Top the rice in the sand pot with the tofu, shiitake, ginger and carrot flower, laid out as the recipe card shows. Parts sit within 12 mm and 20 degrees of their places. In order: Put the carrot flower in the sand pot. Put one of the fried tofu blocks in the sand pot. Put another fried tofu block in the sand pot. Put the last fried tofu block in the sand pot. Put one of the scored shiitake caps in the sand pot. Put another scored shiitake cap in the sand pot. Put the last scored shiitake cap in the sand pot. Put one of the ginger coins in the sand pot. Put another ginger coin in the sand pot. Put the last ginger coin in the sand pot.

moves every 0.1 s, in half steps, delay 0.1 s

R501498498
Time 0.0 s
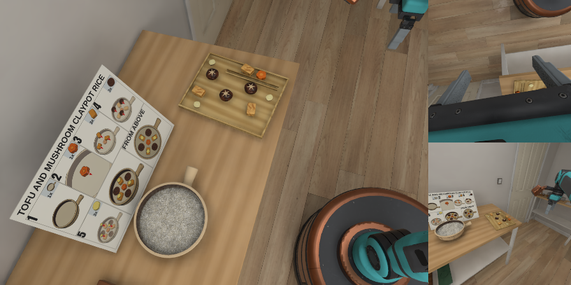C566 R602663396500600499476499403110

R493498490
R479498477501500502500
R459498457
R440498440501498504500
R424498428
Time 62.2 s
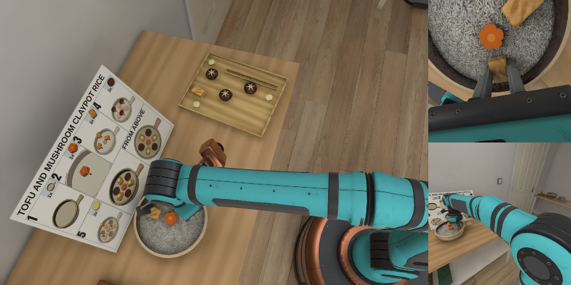C566 R466711294500600501435499576025

hold
hold
R502498499501500502510
hold
hold
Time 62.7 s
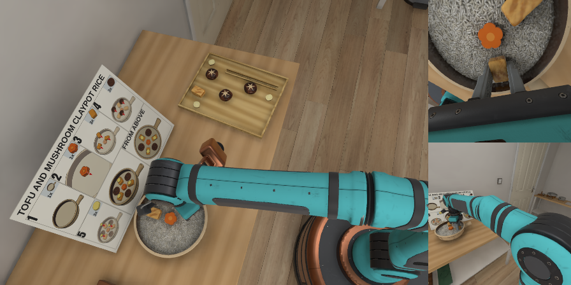C566 R466711294500600501435499576035

hold
R502492499
R502484499
R502470499
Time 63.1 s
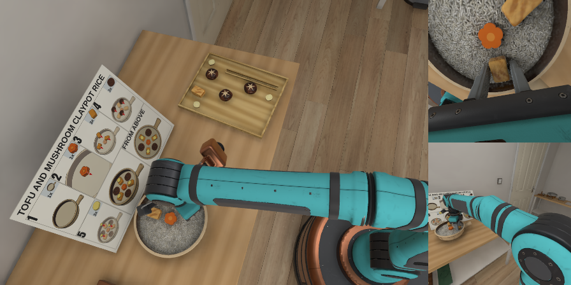C566 R466711294499600501435499576035

R502456499
R500446500
R500442500
R499452498
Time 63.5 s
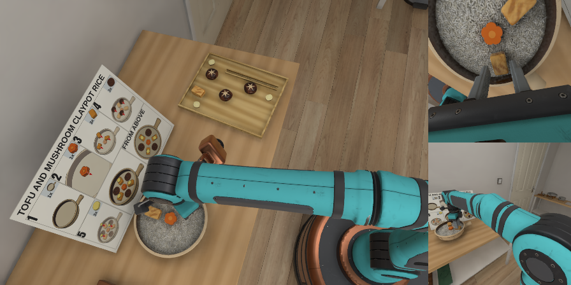C566 R466705294499600501435499576035

R501470498
hold
R502494499
hold
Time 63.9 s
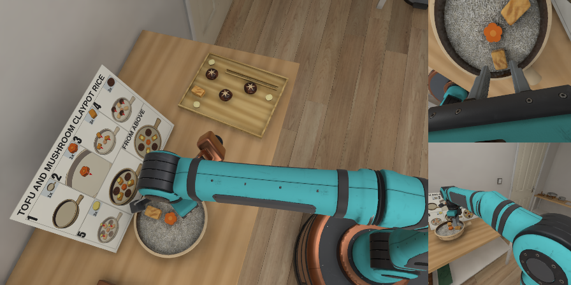C566 R466700294499600501435499576035

hold
R503498512500494500500
R505498526500486500500
R506500544500476500500
R506500559500470500500
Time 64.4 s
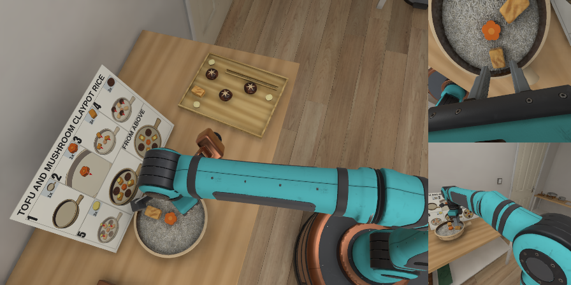C566 R466700296499600501432499574035

R506500567500464500500
R506498573500460500506
R507500577500456500500
R505502579500456500497
